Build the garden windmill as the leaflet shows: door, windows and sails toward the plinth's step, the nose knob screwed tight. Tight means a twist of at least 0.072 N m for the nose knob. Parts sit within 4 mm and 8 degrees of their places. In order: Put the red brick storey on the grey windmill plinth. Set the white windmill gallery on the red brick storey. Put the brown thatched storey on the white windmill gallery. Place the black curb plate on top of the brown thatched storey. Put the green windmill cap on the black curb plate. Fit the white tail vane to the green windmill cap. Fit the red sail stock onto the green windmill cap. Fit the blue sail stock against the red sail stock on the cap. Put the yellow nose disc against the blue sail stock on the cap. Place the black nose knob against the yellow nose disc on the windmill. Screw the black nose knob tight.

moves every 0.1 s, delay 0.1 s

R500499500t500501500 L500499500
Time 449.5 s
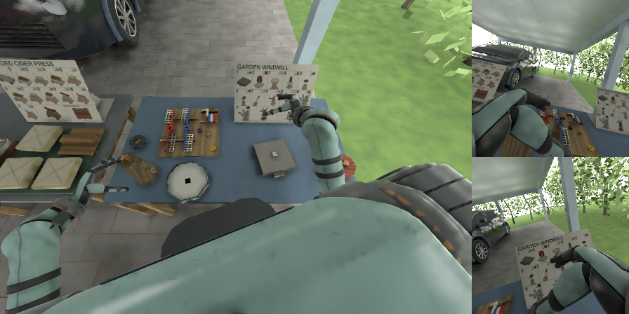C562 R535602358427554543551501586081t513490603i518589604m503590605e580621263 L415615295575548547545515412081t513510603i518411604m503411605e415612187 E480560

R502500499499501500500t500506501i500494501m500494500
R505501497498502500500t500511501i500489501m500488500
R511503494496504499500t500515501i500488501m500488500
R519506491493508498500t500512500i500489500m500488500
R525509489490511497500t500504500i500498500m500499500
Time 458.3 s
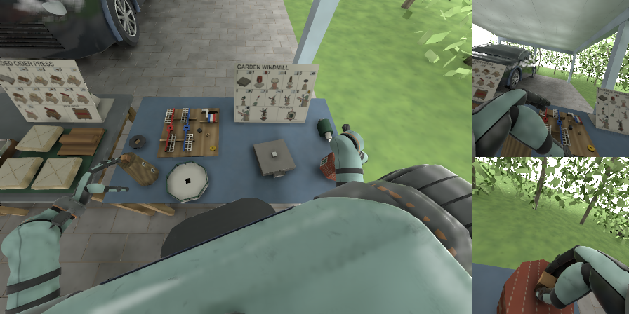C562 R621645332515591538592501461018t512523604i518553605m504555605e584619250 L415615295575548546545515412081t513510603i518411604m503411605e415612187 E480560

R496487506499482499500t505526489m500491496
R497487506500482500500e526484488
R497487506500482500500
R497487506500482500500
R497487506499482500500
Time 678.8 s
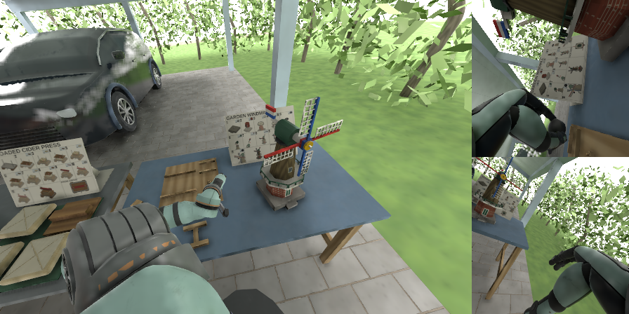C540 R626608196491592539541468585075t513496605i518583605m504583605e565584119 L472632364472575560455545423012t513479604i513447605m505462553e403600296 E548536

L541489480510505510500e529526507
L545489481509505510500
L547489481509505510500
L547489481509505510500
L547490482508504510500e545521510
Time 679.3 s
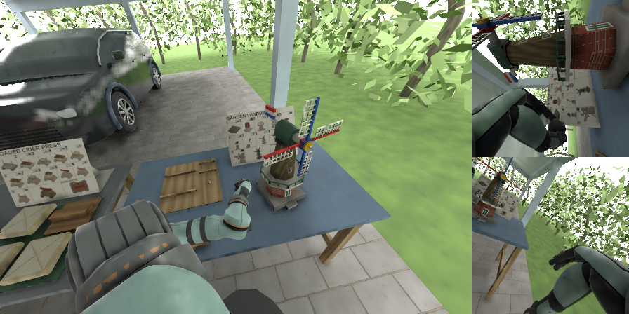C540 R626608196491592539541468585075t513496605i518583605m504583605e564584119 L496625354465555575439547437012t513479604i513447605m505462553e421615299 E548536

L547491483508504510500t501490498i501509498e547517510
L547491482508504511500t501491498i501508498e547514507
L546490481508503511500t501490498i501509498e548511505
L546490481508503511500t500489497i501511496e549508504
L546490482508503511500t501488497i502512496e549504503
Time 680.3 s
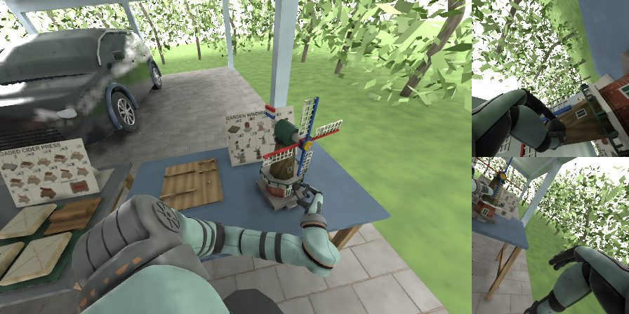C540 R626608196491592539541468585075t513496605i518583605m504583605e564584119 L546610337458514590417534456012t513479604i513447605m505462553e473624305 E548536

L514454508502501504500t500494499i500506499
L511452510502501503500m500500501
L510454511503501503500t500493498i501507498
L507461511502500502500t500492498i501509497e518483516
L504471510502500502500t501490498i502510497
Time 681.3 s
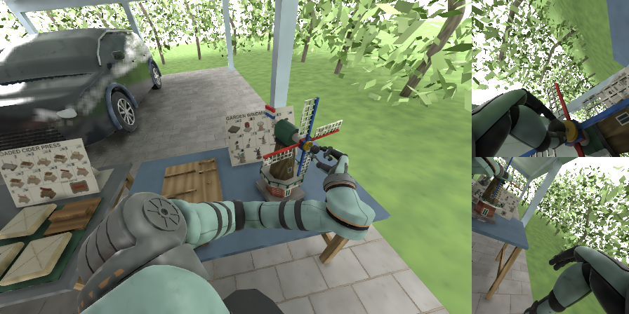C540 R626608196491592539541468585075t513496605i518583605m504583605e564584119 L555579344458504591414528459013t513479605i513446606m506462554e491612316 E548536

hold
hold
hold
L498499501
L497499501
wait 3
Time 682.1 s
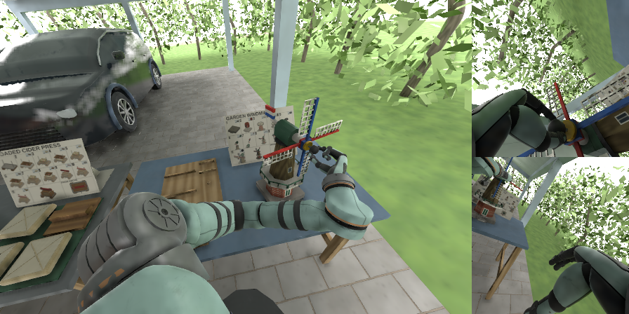C540 R626608196491592539541468585075t513496605i518583605m504583605e564584119 L555579345458504591414528459013t513479605i513446606m506462555e490613316 E548536

L498500501
L498500502501501500500
L497500502502501501500
L497501502502501501500
hold
hold
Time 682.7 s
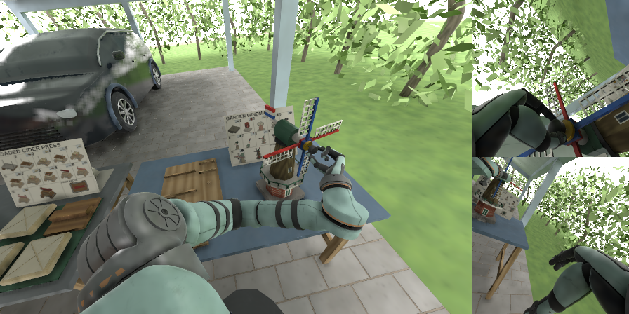C540 R626608196491592539541468585075t513496605i518583605m504583605e564584119 L554580345459501591413528460013t513479605i513446606m506462555e488613317 E548536

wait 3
L499498501
L499498502
L498499503
L497499504499501499500
L497498505
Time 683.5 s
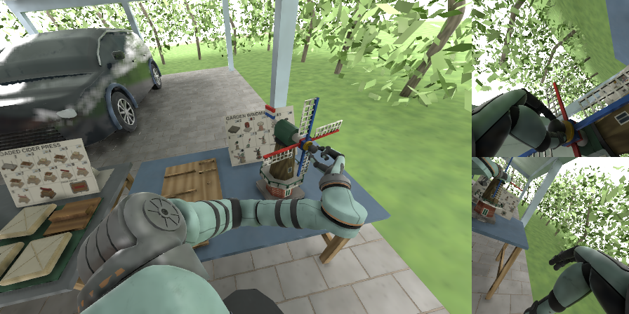C540 R626608196491592539541468585075t513496605i518583605m504583605e564584119 L554580346459501591413528461013t513479605i513446606m506462555e488612318 E548536

L497498505500500500500
L497499504
L497499502
Lt501494499
L499499500t501493499i501508498
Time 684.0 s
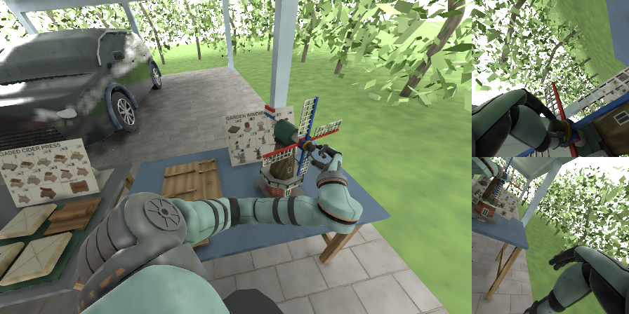C540 R626608196491592539541468585075t513496605i518583605m504583605e564584119 L554580348460502592412529461013t513479605i513446606m506462555e487612319 E548536

Lm500500499
hold
hold
hold
hold
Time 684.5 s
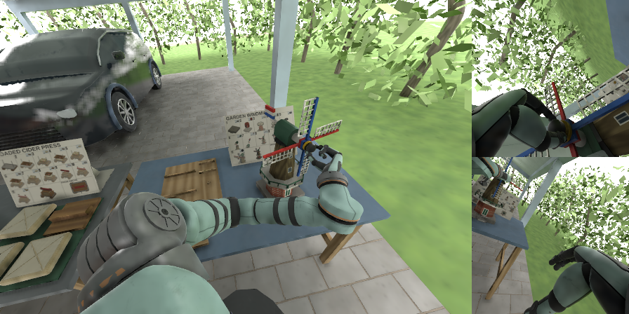C540 R626608196491592539541468585075t513496605i518583605m504583605e564584119 L554580348460502592412528461012t513479605i513447606m506462555e487612319 E548536

Lt500494499i500505499
L497499501m500500501
hold
Lt501495499i501506498
L497498501
hold
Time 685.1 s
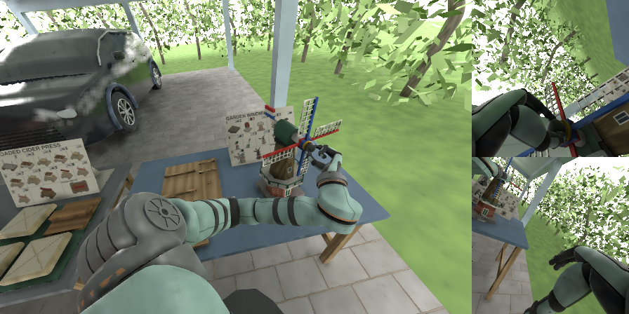C540 R626608196491592539541468585075t513496605i518583605m504583605e564584119 L554580348460502592412528461012t513479605i513446606m506462555e486612319 E548536

L497499502
hold
Lt501493498i501507498
Lt501492498i501508498m500500499
Lt501491498i501509498
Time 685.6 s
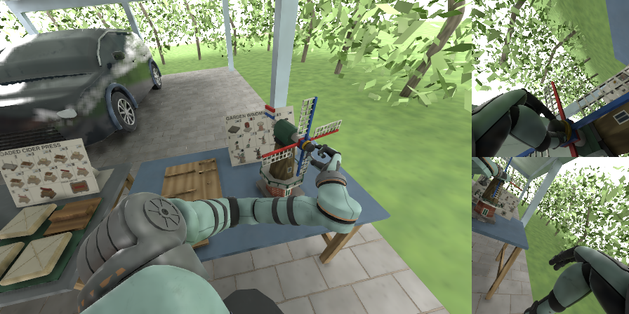C540 R626608197491592539541468585075t513496605i518583605m504583605e564584119 L553580348460502592412528461012t513479605i513447605m506462555e486612319 E548536

Lt501490498i502510497m500500498
Lt501495499i501505499m500500499
Lt500501500i500499500m500500501
hold
Lt500502500i500498500
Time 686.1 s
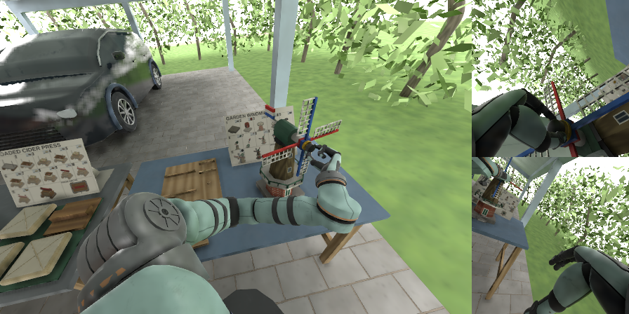C540 R626608197491592539541468585075t513496605i518583605m504583605e564584119 L553580348460502592412528461013t513480604i513446605m506462554e486612319 E548536

Lt500502500i500498500
Lt500503500i500497500
Lt500506500i500492500m500501502
Lt500504500m500501504
Lt500501500m500500505
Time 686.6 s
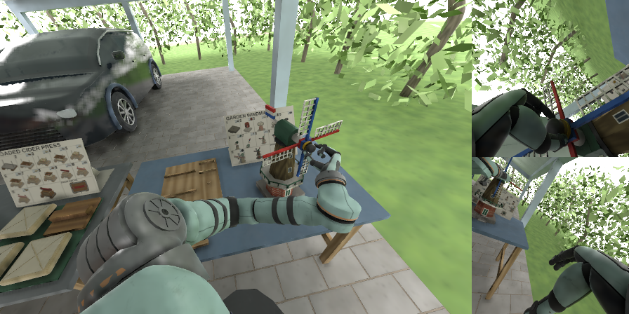C540 R626608196491592539541468585075t513496605i518583605m504583605e564584119 L553580349460502592412528461019t513483604i513442606m506463556e486612319 E548536

Lm500500505
hold
hold
L498498499
L498496498
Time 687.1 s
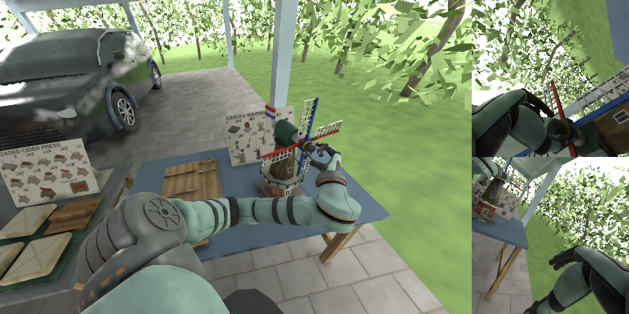C540 R626608196491592539541468585075t513496605i518583605m504583605e564584119 L553580348460502592412528461022t513485604i513437606m506463562e486612319 E548536

hold
L498497500
hold
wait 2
Lt500495500i500505500
hold
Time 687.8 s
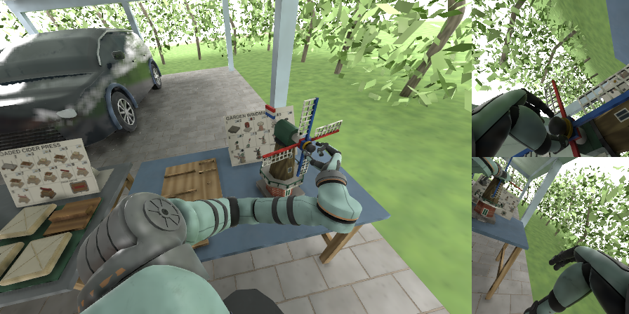C540 R626608196491592539541468585075t513496605i518583605m504583605e564584119 L553579348460502592412528461022t513485604i513437606m506463562e486612319 E548536

Li500505500
Lt500496500i500506500
Lt500496500i500506500
Li500506500
Lt499498499i500503499
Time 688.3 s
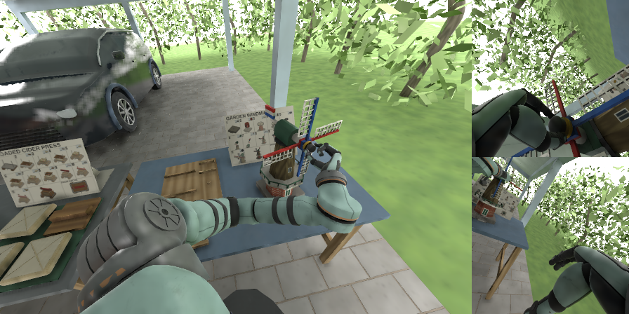C540 R626608196491592539541468585075t513496605i518583605m504583605e564584119 L553579348460502592412528461014t513479605i513444606m506463562e486612319 E548536

Lt500494499i501507498m500500499
Lt500490497i501510496m500500497
Lt501489497i502511497
Lt501488497m500500497
L499499499m500500497
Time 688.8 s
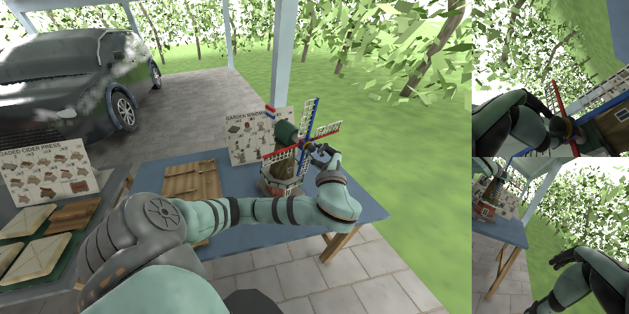C540 R626608196491592539541468585075t513496605i518583605m504583605e564584119 L553579348460502592412528461012t513478604i513445605m506463559e486612319 E548536

Li501511497
Lm500500497
hold
hold
Lm500500498
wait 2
Lm500499498
hold
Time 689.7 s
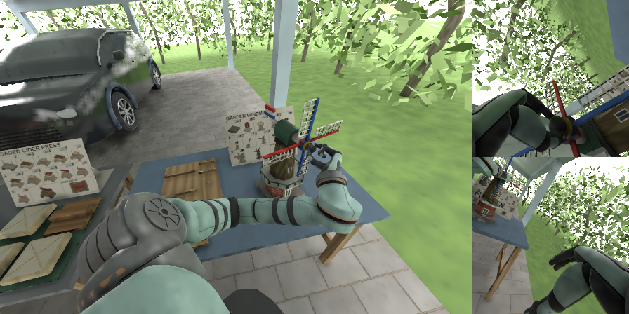C540 R626608196491592539541468585075t513496605i518583605m504583605e564584119 L553579348460502592412528461012t513478604i513445605m506463553e487612319 E548536

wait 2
Lt501495499i501505499m500500501
Lt500504500i500496500m500500502
Lt500505500i500495500m500501503
hold
Lm500500502
Lm500500502
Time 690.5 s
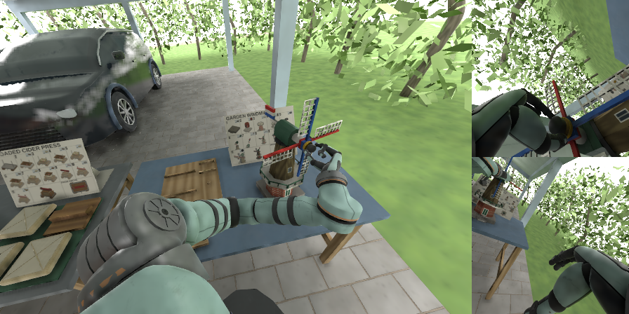C540 R626608196491592539541468585075t513496605i518583605m504583605e564584119 L553579348460502592412528461019t513483604i513440605m506463556e487612319 E548536

Lt500499500i500501500
Lt500494499i500506499
Lt501488498i501512498m500500501
Lt501484497i502516497
Lt498487498
Lt498487497i503513496m500500501
Lt497487497
